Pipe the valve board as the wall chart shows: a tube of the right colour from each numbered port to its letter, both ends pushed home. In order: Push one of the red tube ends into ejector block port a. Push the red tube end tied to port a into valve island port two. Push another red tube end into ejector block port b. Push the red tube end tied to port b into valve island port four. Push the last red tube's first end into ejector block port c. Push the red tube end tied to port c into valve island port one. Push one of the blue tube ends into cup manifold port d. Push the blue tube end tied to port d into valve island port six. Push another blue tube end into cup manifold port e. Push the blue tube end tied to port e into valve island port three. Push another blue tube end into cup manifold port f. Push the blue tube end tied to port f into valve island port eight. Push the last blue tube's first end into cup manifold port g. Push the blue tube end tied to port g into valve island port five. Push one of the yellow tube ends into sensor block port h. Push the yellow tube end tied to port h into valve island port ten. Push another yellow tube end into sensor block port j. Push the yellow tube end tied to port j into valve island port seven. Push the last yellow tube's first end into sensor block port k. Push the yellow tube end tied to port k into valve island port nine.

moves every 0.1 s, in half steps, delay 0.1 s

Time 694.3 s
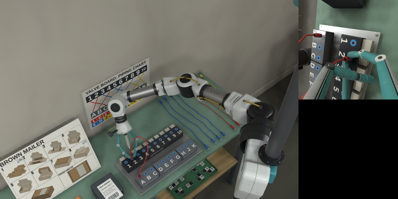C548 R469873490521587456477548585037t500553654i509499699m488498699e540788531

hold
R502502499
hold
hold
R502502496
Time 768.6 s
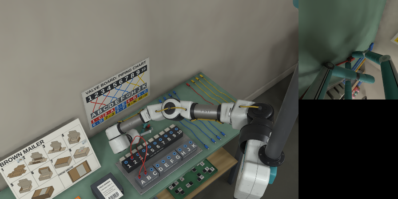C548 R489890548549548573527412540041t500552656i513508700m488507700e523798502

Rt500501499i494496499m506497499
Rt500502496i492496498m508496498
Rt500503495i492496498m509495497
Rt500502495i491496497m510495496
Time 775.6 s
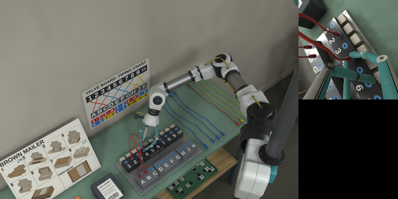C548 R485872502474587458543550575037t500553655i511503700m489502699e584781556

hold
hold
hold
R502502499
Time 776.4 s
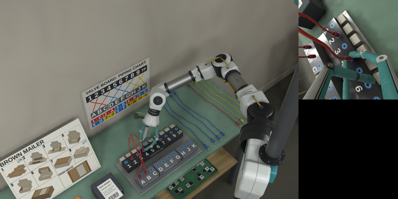C548 R484873502474587457543550575037t500553655i511502700m490500699e584781557

R502504496
R504506495
hold
hold
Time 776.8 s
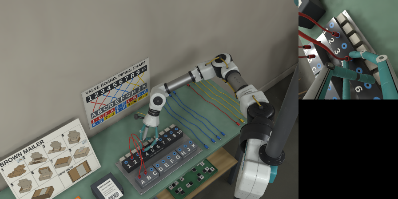C548 R484874502474587457543550575037t500553655i511503700m490500699e584781556

hold
hold
R502500496501500502500
R502502496
hold
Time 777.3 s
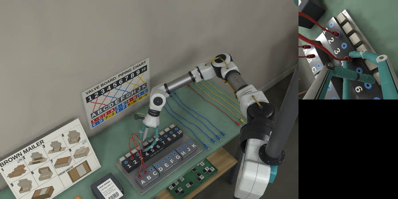C548 R485874502474587458543550575037t500553655i511503700m490500699e584781557

hold
hold
R502502499
R502504499
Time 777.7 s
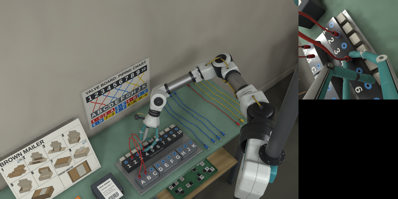C548 R485874501473587458543550575037t500553655i511502700m490500699e584781557

hold
hold
hold
hold
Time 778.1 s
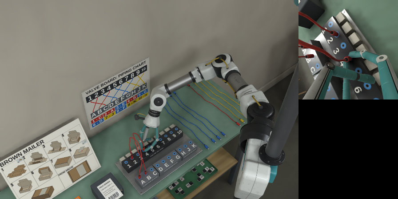C548 R485875502473587458543550575037t500553655i511502700m490500699e584781557

hold
hold
R501498494
hold
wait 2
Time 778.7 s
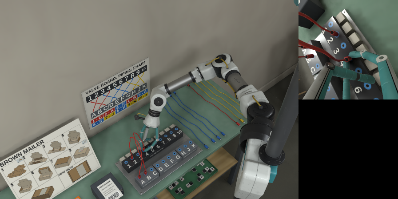C548 R485875502473587458543550575037t500553655i511503700m490500699e584781557

Ri505503500m491505500
Ri509505500m493504499
R501500497i509505500m493504498
Ri505504500m496504500
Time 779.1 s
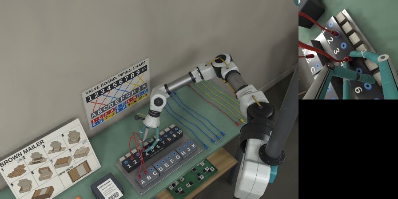C548 R485875501473587458543550575046t500553655i517506700m484504698e584781556

Ri499502500m499503501
Ri495502501m501501502
Ri491501501
Ri490501501
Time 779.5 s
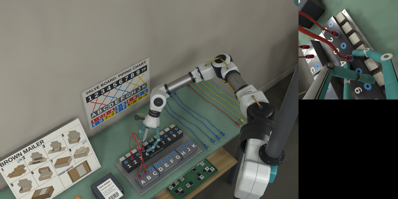C548 R484875501473587458543550575047t500553655i517507700m482507699e584781556

Ri491501501
Ri495501500
Ri500502499
Ri507503498
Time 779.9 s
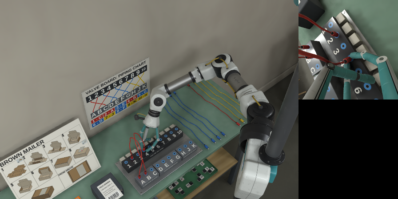C548 R484875502473587458543550575042t500553655i510506701m483506699e584781556

R502498496i508502498
Ri510501498
Ri506500500m499501500
R501488494503500498500i499499501
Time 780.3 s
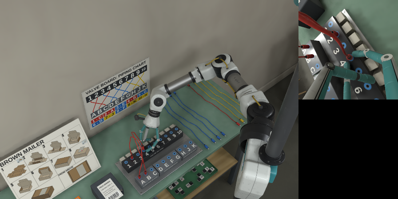C548 R485875501473587458543550575047t500553655i518507698m484506699e584781556

R501480494507500496500i496499502m498502500
R502470492510500493500i495499501m499500500
R502468492511500491500i496499500m501500500
R502468492511500491500i498500500
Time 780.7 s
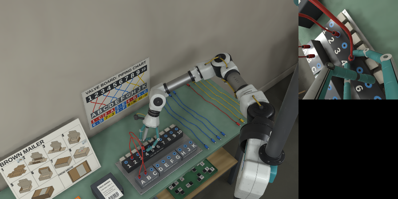C548 R485873501475588460544547577047t500553655i517507700m482507699e583780556

R502472492511500491500i499501500m502501501
R501480494i500502500
R502488496505500497500m501501500
Rm501501500
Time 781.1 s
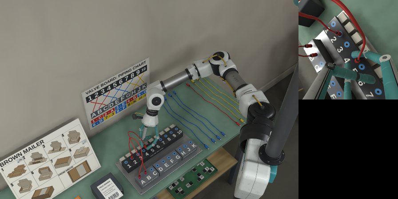C548 R485868501479592466546540579045t500553655i515508700m484508700e580776556

hold
hold
Ri492496500m508496500
hold
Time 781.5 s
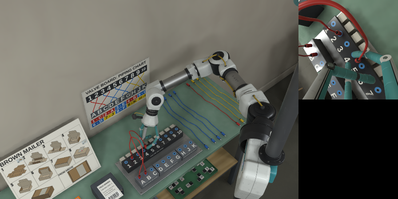C548 R485868501480592466546539579045t500553655i515508700m485509700e580776556

hold
hold
hold
hold
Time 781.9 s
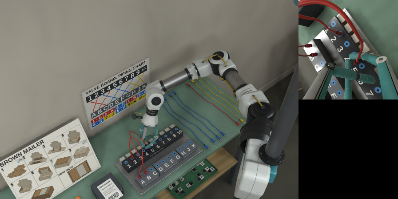C548 R485868501480592466546539579034t500553655i507505700m493504700e580776556

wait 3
Ri510505500m490505500
hold
hold
Rm497502500
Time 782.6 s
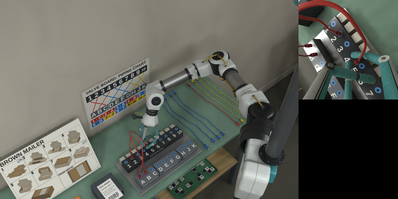C548 R485868501480592466546539579045t500553655i515508700m485508700e580776556

hold
hold
hold
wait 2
R501504509489500491500
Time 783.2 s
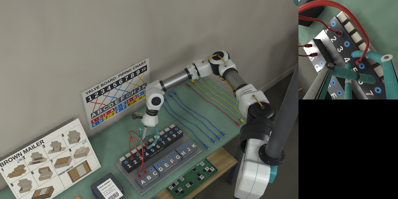C548 R485868501480592466546539579049t500553655i517510700m482510700e580776556

R501512519478502481500
R502518528467502472500
R500518529459502467500
R498516526455502465500
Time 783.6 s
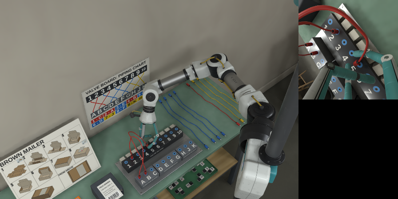C548 R486870503490589455552544574049t500553655i517510700m482510700e578779555

R496512519455502465500
R494508513459502467500
R496506508465502473500
R498502501477502484500
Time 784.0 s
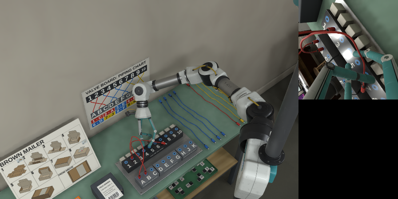C548 R486872506508572431563550560049t500553655i517510700m482510700e566790548

hold
hold
hold
R502498499502500499500
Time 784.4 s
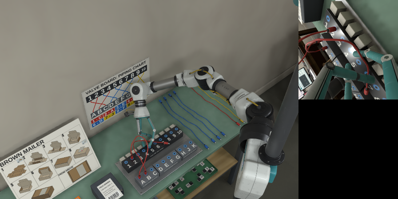C548 R486872506509569428565551557049t500553655i517510700m482510700e564792547

hold
hold
hold
R502496496500500500500
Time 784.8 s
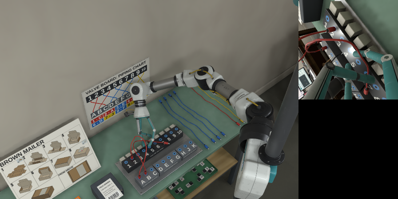C548 R486872506510569428565550557049t500553655i517510700m482510700e564792547

hold
hold
hold
hold
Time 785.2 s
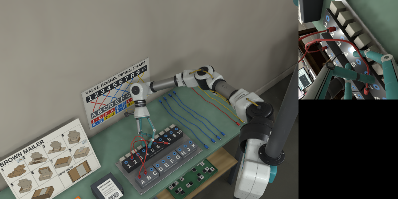C548 R486872506510569428565550557049t500553655i517510700m482510700e564792547

hold
hold
hold
hold
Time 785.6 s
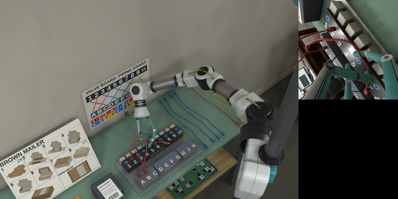C548 R486872506510569428565550557049t500553655i517510700m482510700e564792547

hold
hold
hold
hold
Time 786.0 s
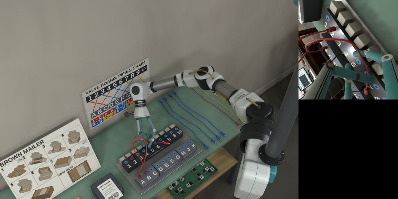C548 R486872506510569428565550557049t500553655i517510700m482510700e564792547

hold
hold
hold
hold
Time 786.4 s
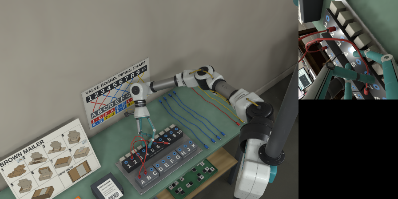C548 R486872506510569428565550557049t500553655i517510700m482510700e564792547

hold
hold
hold
hold
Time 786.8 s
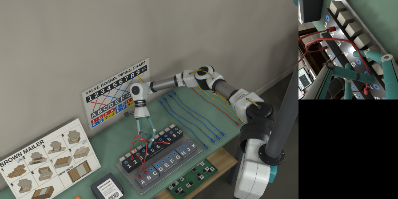C548 R486872506510569428565550557049t500553655i517510700m482510700e564792547

hold
hold
R500496500507500503500
R498494501513502506500
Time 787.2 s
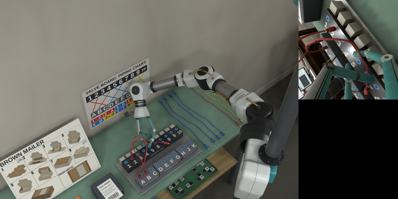C548 R486872506510569428565550557049t500553655i517510700m482510700e564791547

R497490502524502511500e517464518
R497488502529502515500
R497484502535502517500
R497482502540504517500
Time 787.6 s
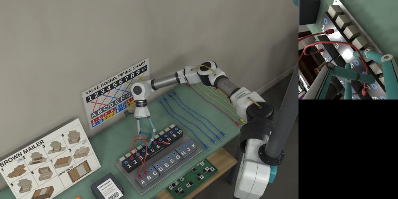C548 R485871507505578438563546563049t500553655i517510700m482510700e567787550

R497478502544504519500
R499476503544504519500
R502470503541504518500
R504464502537504516500
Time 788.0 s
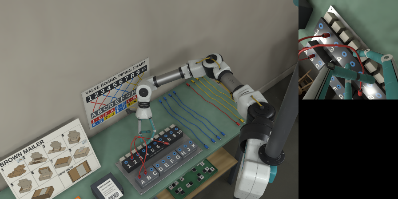C548 R484869510493592461560535572049t500553655i517510700m482510700e573776554

R506462501530502513500
R507462500523502509500
R507466500514500507500
R507470500509500503500
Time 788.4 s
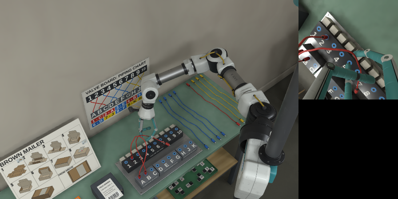C548 R484864511486596475559528576049t500553655i517510700m482510700e576771555

R507476500507500503500
R506480498506500501500
hold
hold
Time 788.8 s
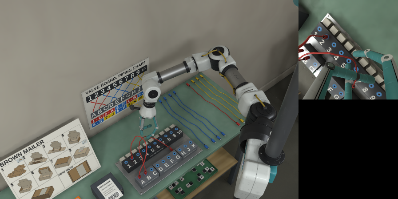C548 R485860512484597479558526577049t500553655i517510700m482510700e578768556

hold
hold
hold
R508494497502512496500
R512492497504526492500
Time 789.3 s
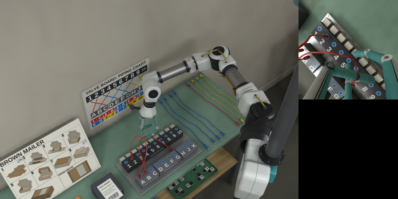C548 R485860512484597479558526577049t500553655i517510700m482510700e578768556

R519488497508542487500
R526486495512554482500e488472496
R532488493516564480500
R538494492516572477500
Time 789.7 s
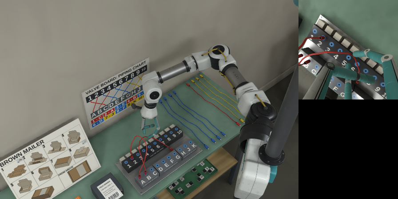C548 R488858513488598487577517561049t500553655i517510700m482510700e576764555

R546502489517578475500
R551510490517580475500
R553514489517580475500
R554520488517580475500e467496486
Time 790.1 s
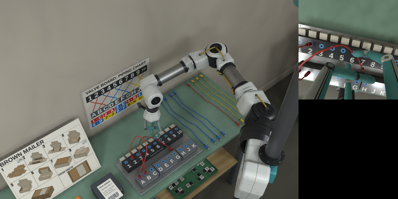C548 R495859512497600498596503528049t500553655i517510700m482510700e572761554

R558524486517580475500e466496484
R557528484517580475500
R553530486517576475500
R550530488516572477500
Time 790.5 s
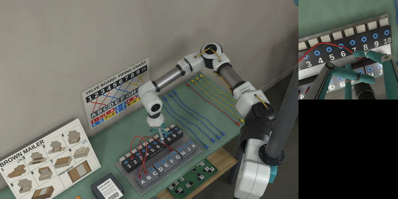C548 R507864511515599506596487475049t500553655i517510700m482510700e566761551

R544530490514566478500
R538530492512558482500
R529534493511550483500
R519536497508540487500
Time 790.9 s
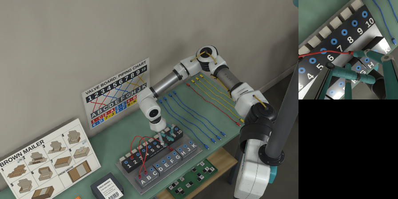C548 R514868509528596505580480443049t500553655i517510700m482510700e563763550

R511534498506532491500
R506530498506522494500
R502520496502514496500
hold
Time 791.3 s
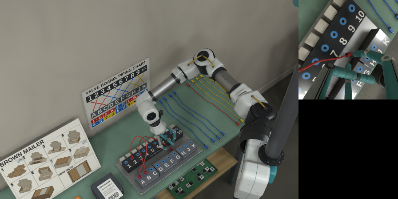C548 R517875509535593503564478427049t500553655i517510700m482510700e560768548

hold
hold
R502498499
hold
hold
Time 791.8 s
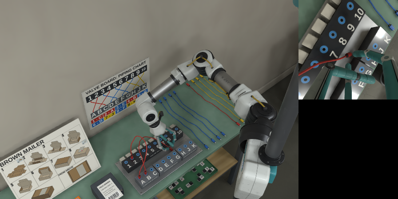C548 R517876509536593502563477425049t500553655i517510700m482510700e560768548

R502506499
R503514498
R504524499
R506528498501500502500
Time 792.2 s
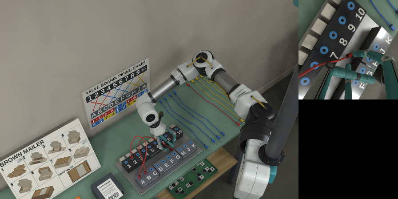C548 R517878509536593502563477425049t500553655i517510700m482510700e560769548

R507528500
R506524498
R506520498
R503514498
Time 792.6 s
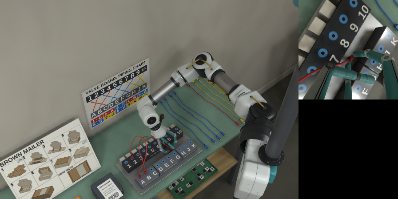C548 R518883509535593502563478425049t500553655i517510700m482510700e559772548

R503508498
hold
hold
hold
Ri495497501m505497501
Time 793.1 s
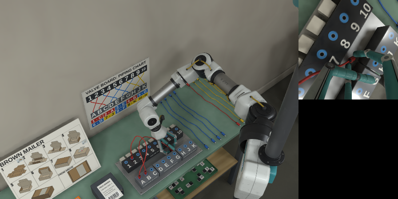C548 R519884509535594502563478425049t500553655i517510700m482510700e559772548

hold
Ri494497500m506497500
Ri494497499m507496499
Rm505497499
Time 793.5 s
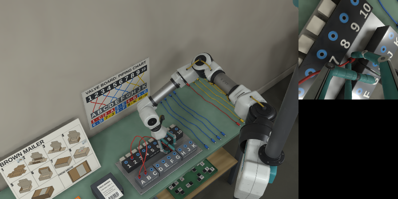C548 R519884509535594502563478425040t500553655i512506701m488507700e559772548

Ri493497498m507496498
Ri490496497m509496497
Ri489497497m510497497
Ri488498496m512498496
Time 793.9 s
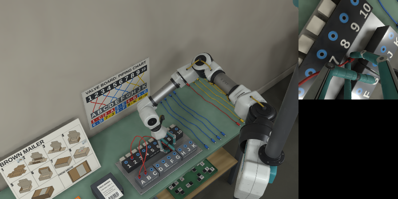C548 R519884509535594502563478425037t500553655i510504700m489504700e559772548

Ri487500496m513500496
Ri487501496m514501496
hold
hold
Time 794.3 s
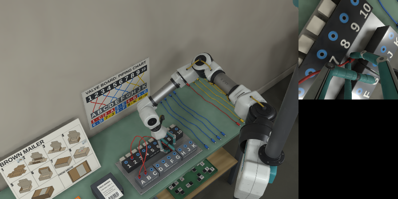C548 R519884509535594502563478425038t500553655i510506700m490506700e559772548

hold
R500480500
R498462501500498500500e508478504
R495436503499494503500e512464507
